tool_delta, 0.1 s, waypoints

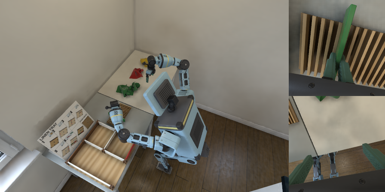R 97 1071 1134, 0 100 0, 45 0 89, 110. L -226 1352 847, 0 100 0, 42 -1 91, 7. Base. Camera 2191, 3 77 64, 100 -4 0

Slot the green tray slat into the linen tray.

L501501476500500500493 B500500500
